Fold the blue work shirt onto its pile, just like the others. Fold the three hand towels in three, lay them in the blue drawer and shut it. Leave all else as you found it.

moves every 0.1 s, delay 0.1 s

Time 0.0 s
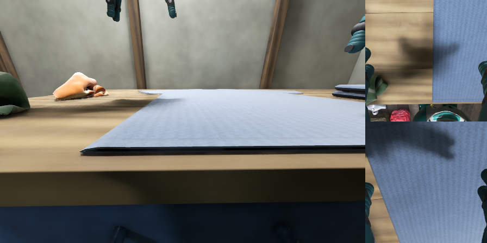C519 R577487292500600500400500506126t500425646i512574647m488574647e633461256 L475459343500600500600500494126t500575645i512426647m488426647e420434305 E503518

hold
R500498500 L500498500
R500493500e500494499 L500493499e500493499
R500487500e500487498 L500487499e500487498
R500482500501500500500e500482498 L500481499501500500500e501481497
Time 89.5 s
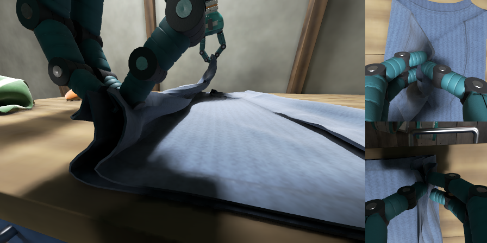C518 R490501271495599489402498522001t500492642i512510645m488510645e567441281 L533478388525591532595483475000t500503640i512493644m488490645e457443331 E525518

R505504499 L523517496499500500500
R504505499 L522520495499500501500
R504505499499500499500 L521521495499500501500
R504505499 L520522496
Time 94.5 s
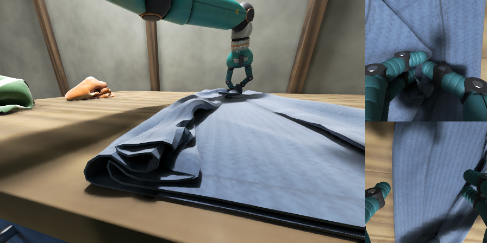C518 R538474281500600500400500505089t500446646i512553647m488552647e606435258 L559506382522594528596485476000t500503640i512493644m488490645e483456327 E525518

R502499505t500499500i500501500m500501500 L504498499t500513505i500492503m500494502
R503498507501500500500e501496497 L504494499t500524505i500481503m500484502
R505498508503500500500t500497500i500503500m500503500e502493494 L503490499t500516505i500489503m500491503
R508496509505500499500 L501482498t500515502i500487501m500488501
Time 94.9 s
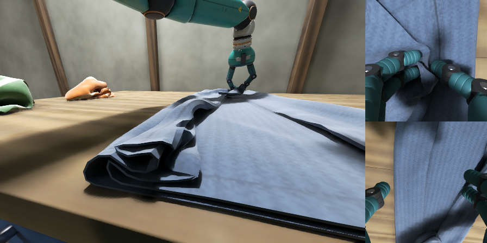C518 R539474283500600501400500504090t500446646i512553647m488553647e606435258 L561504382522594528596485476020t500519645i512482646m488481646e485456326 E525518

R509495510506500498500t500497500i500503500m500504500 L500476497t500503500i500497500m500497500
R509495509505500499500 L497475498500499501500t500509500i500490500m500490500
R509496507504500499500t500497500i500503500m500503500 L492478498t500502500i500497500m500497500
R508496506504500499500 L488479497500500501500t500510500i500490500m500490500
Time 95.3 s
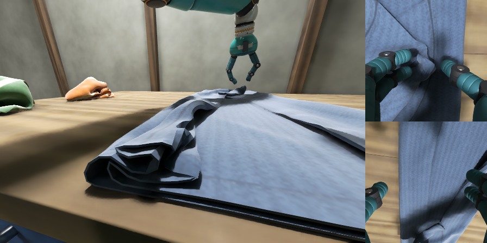C518 R543472287502600508400502504096t500443646i512556647m488557647e608434255 L560495381521594528596486476039t500529646i512473647m488473647e486451324 E525518

R507495505504500499500t500497500i500503500m500502500 L484479497500500501500t500502500i500497500m500497500
R507495505504500499500 L482480497500500502500t500510500i500490500m500490500
R507496505503500499500t500498500i500503500m500503500 L481482498t500503500i500497500m500497500
R506496505503500499500 L480484498500499502500t500510500i500490500m500490500
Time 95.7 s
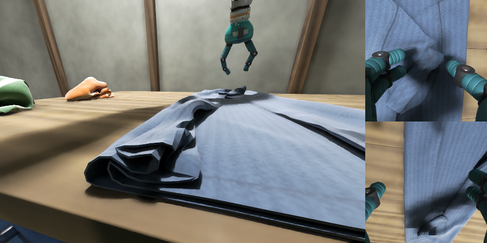C518 R547470290504599514400503504102t500440646i512559647m488559647e610433253 L553486380519594528596488476053t500536646i512466647m488466647e479446326 E525518

R506496505504500500500t500498500 L480485497500499502500t500503500i500497500m500497500
R507496505503500500500 L481486497499500503500t500510500i500490500m500489500
R508497504503500499500t500498500i500501500m500502500 L481487497498500504500t500503499i500496499m500496499
R507497504503500499500 L480488497498499505500t500511499i500489499m500489499
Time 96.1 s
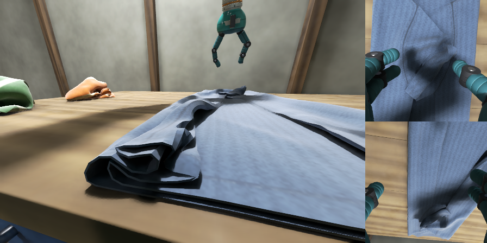C518 R549468292504598519400504505106t500438646i512561647m488561647e611433251 L544479379515595528597491477069t500543646i512458647m488458647e471442328 E525518

R507497504503500499500i500502500 L478489497499499505500t500504500i500496500m500496500
R507497504503500499500 L477490497499500505500t500511500i500489500m500489500
R507498504503500499500 L477491498498500504500t500503500i500497500m500497500
R505498504502500500500 L482493499498499503500t500510500i500490500m500490500
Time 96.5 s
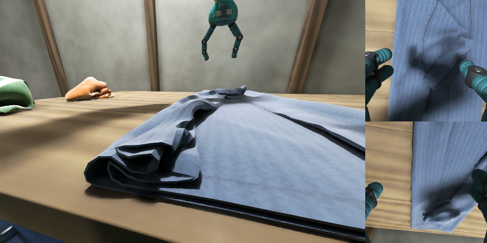C518 R553467294506597523400505505108t500437646i512562647m488562647e613433249 L534474377508596526597498478086t500552646i512449647m488449647e466439329 E525518

R503499503501500500500 L488496499499499503500t500511500i500489500m500489500
R502500501501500500500 L493499499
R501500500
L500500500
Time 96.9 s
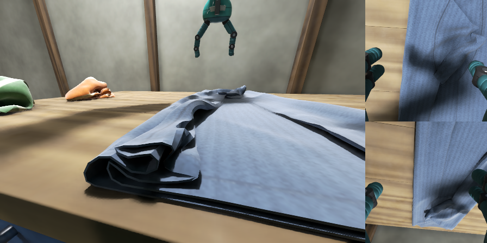C518 R554467295506597525400505505109t500436646i512563647m488562647e614434248 L529473377505597525598500479108t500563646i512439647m488438647e463437329 E525518

hold
L502500500t500496500i500503500m500503500
L508502500500501499500t500492500i500502500m500502500
L516504501501501497500t500484501i500508501m500508501
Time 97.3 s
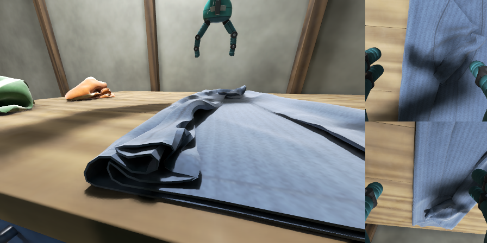C518 R554467295506597525400505505109t500436646i512563647m488562647e614434248 L530473377505597525598500479106t500562646i512439647m488439647e463437329 E525518

L524507502502500496500t500495500i500506500m500505500
L529510502502500496500t500494500i500511500m500511500
L530513502502501495500t500497499i500510499m500510499
L529515502502501494500t500495499i500510499m500510499
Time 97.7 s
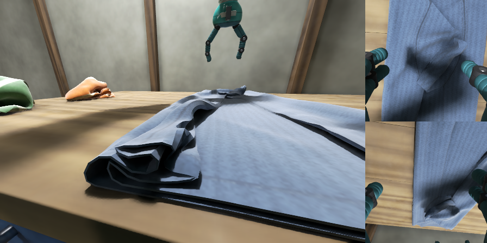C518 R554467295506597525400505505109t500436646i512563647m488562647e614434248 L541477378511596527597495478087t500552646i512448647m488447647e470439328 E525518

L527516502502501494500t500495500i500511500m500511500
L525517501502501495500t500494500i500512500m500512500
L524519501502500497500t500493500i500512500m500512500
L524522501t500493500i500512500m500512500
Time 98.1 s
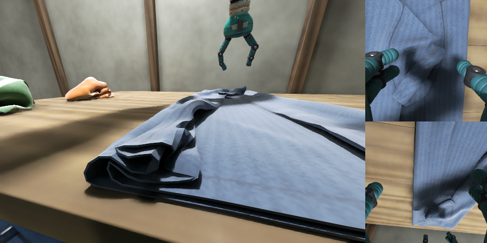C518 R554467295506597525400505505109t500436646i512563647m488562647e614434248 L553484378518594529596488476068t500546646i512461647m488460647e476444327 E525518

L522524502t500492500i500505500m500506500
L518526502t500489500i500505500m500505500
L512528503t500488500i500505500m500505500
L507528504t500494499i500507499m500507499
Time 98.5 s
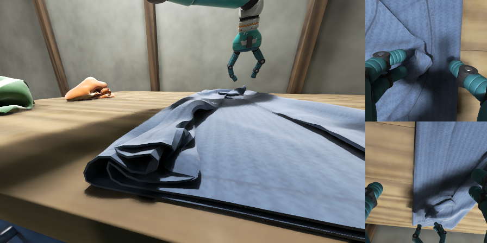C518 R554467295506597525400505505109t500436646i512563647m488562647e614434248 L561493379519594530596488476052t500537646i512469647m488468647e486450324 E525518

L503523504t500485496i500516497m500516497
L501517503t500496499i500502499m500502499
L500508501t500487497i500507498m500507498
L500503500t500504502i500493502m500493502
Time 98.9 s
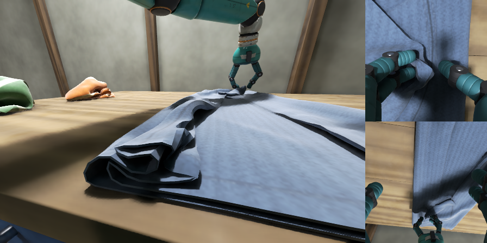C518 R554467295506597525400505505109t500436646i512563647m488562647e614434248 L563504380519594530596488476028t500524644i512479645m488479645e488455323 E525518

Lt500505502
hold
hold
L500502499i500499500m500499500
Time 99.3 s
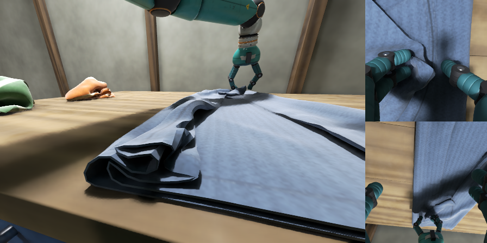C518 R554467295506597525400505505109t500436646i512563647m488562647e614434248 L563504380519593530596488476037t500527645i512474647m488473647e488456324 E525518

L499504497t500499500i500501500m500501500
L499505497t500496499i500504499m500504499
L500504498t500498500i500503500m500503500
L500502499i500501500
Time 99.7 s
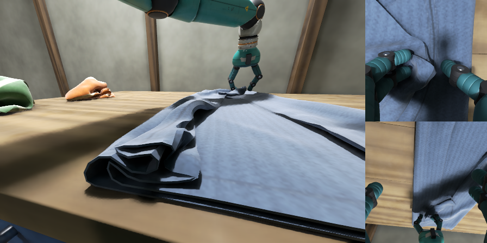C518 R554467295506597525400505505109t500436646i512563647m488562647e614434248 L563506379519593530596488476034t500526645i512475646m488475647e487456324 E525518

L499501500t500491497i500507498m500507498
Lt500498500i500502500m500503500
L498500500t500496500i500504500m500505500
L499500500t500496502i500506501m500506501
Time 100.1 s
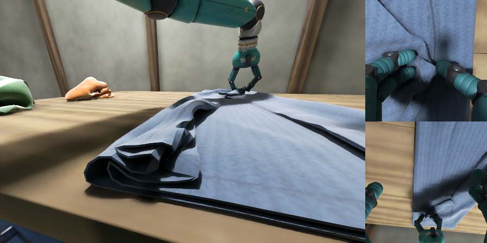C518 R554467295506597525400505505109t500436646i512563647m488562647e614434248 L562506379519593530596488476025t500521644i512479646m488479646e486456325 E525518

Lt500492501i500504500m500504500
Lt500496500i500505500m500505500
Lt500495500i500505500m500505500
Lt500495500
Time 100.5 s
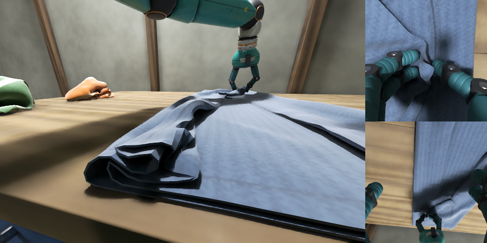C518 R554467295506597525400505505109t500436646i512563647m488562647e614434248 L562506379519593530596488476015t500516645i512484646m488484647e486456325 E525518

Li500505500m500505500
Lt500495500i500505500m500505500
Lt500495500i500505500m500505500
Lt500495500i500505500m500506500
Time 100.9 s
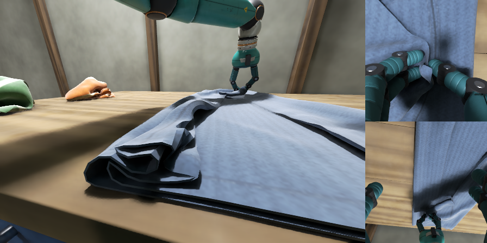C518 R554467295506597525400505505109t500436646i512563647m488562647e614434248 L562506379519593530596488476004t500510646i512489647m488489647e486456325 E525518

Lt500495500i500505500m500506500
Lt500494499i500506499m500507499
Lt500493499i500506499m500508498
Lt500498498i500507499m500506498
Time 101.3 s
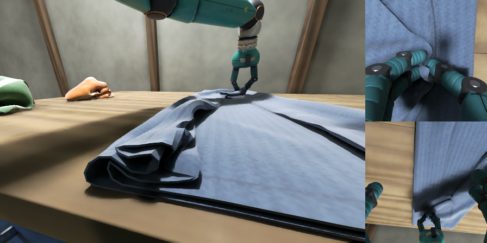C518 R554467295506597525400505505109t500436646i512563647m488562647e614434248 L562506379519593530596488476000t500508647i512493647m488492648e486456325 E525518

Lm500504498
Lt500485493i500510495m500513494
L498495501t500473485i500517490m500521489
L495488502501500499500t500465477i500524485m500527484
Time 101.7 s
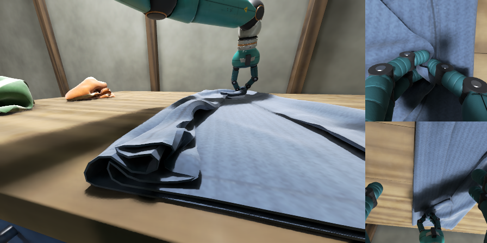C518 R554467295506597525400505505109t500436646i512563647m488562647e614434248 L562506379519594530596488476000t500508646i512495647m488494647e486456325 E525518

L491480504502501498500
L488476505502501498500
L484474505502500498500t500468478
L482474505502500498500
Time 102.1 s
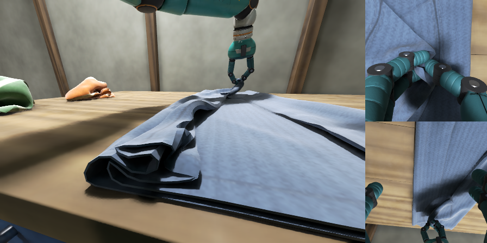C518 R554467295506597525400505505109t500436646i512563647m488562647e614434248 L558497381521592533596487475000t500506645i512496646m488494647e481452327 E525518

L480475506502500499500
L479476506502500499500
L479477506503500498500
L479477506503500498500
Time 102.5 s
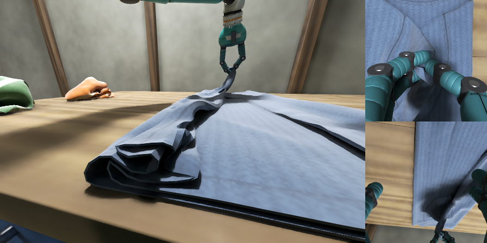C518 R554467295506597525400505505109t500436646i512563647m488562647e614434248 L549486384523590536596485475000t500506646i512496646m488494647e470447330 E525518

L479477506502500499500
L478478507502499500500
L478479507503499500500
L477478507503500500500
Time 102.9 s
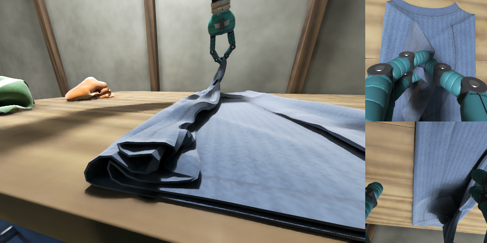C518 R554467295506597525400505505109t500436646i512563647m488562647e614434248 L539476387524588540596485475000t500506646i512496646m488494647e461443331 E525518

L476478507503500500500
L476479507503499500500e480489498
L475481507503500500500e479490498
L474484507503500500500e478493498
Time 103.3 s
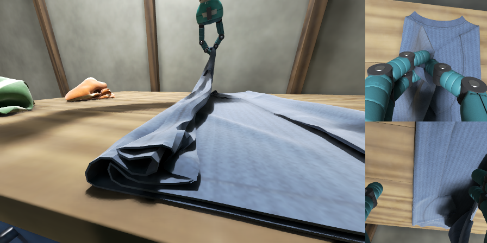C518 R554467295506597525400505505109t500436646i512563647m488562647e614434248 L529467390525586544596486475000t500506646i512496646m488494647e452439330 E525518

L473489508502499500500
L472490508502499501500
L471492508501499502500
L471493508501499503500
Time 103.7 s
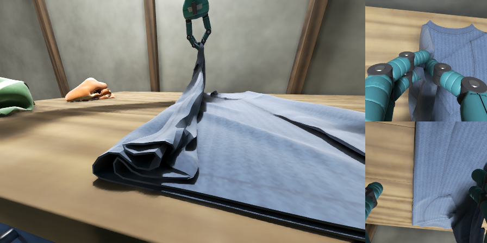C518 R554467295506597525400505505109t500436646i512563647m488562647e614434248 L516462394523585548596487475000t500506646i512496646m488494647e443437330 E525518

L475495507
L482497505501500501500
L489499503501500501500
hold
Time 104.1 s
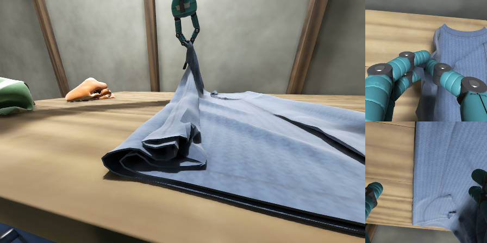C518 R554467295506597525400505505109t500436646i512563647m488562647e614434248 L507460396521585549596490475000t500506646i512496646m488494647e436437329 E525518

hold
L499500500
L494503501499500501500
L488508502498499502500
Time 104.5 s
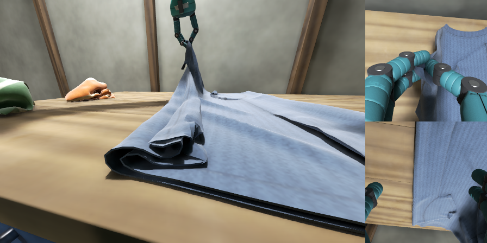C518 R554467295506597525400505505109t500436646i512563647m488562647e614434248 L506460396521585549596491475000t500506646i512496646m488494647e436437329 E525518

L482513503498499503500
L478517504498499503500
L476519504497499503500
L477520503496500504500
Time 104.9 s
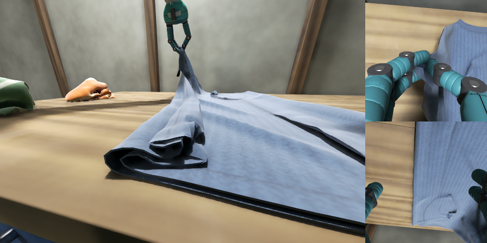C518 R554467295506597525400505505109t500436646i512563647m488562647e614434248 L497467398516587546597494477000t500506646i512496646m488494647e431439329 E525518

L479521504496500504500
L480522505496499503500
L480522505496499503500
L482522504496500503500
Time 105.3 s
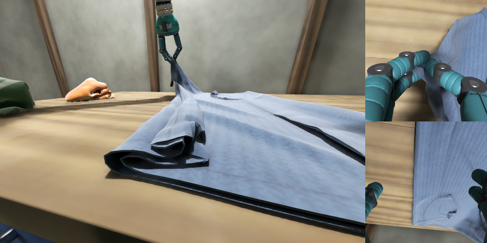C518 R554467295506597525400505505109t500436646i512563647m488562647e614434248 L488476400511591541598498478000t500506646i512496646m488494647e427442329 E525518

L486518503496500502500
L491513502497500502500
L495507501
hold
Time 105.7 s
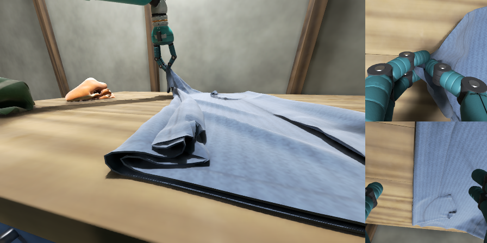C518 R554467295506597525400505505109t500436646i512563647m488562647e614434248 L482483401508593536598500478000t500506646i512496646m488494647e425445329 E525518

hold
hold
hold
L506496499500498498500
L513492498500496497500
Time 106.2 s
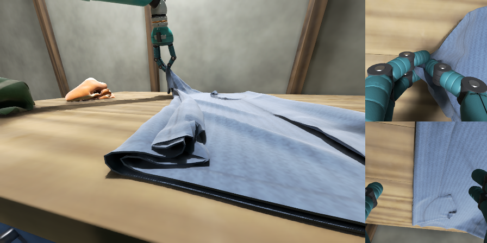C518 R554467295506597525400505505109t500436646i512563647m488562647e614434248 L482483401508593536598500478000t500506646i512496646m488494647e425445329 E525518

L518489496500494496500
L522488496501492495500
L525489495501491495500e515492501
L526491495500492495500
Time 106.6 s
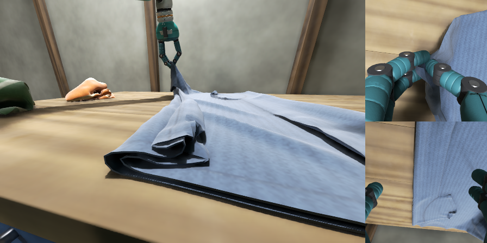C518 R554467295506597525400505505109t500436646i512563647m488562647e614434248 L490479399510592538599494486000t500506646i512496646m488494647e429444330 E525518

L526493496500492494500
L526495496500491493500
L526498496499490493500
L527498495499490492500
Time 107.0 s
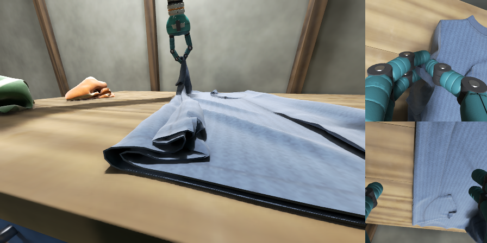C518 R554466295506597525400505505109t500436646i512563647m488562647e614434248 L500475398513591539599487498000t500506646i512496646m488494647e436441330 E525518

L527498495499490492500
L526499495499491492500
L527499495499491492500
L527500495499490492500
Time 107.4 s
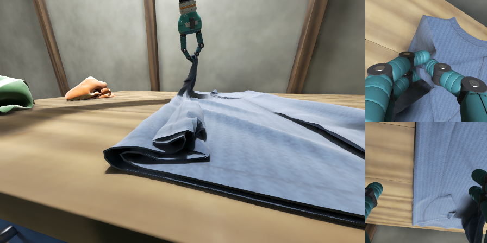C518 R554466295506597525400505505109t500436646i512563647m488562647e614434248 L513474395518590540595474515000t500506646i512496646m488494647e443441331 E525518

L527502495499491493500
L527504495498493495500
L526507496498494496500
L525509496498494495500
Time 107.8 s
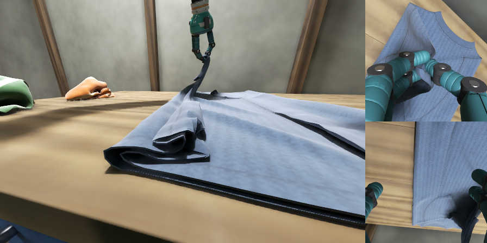C518 R554466295506597525400505505109t500436646i512563647m488562647e614434248 L525475393522589540590465528000t500506645i512496646m488494647e450442332 E525518

L524512496498494495500
L524513496499494496500
L524514496499495496500
L524514496498496496500
